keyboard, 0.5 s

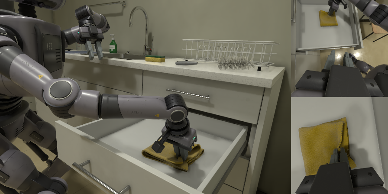R 138 348 572, 25 90 36, 80 2 -60, 9. L -201 55 813, 34 82 -46, -80 0 -60, 28. Camera 998, 1 26 97, 100 -5 0

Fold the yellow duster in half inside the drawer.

R> a2 r7 w1 x3
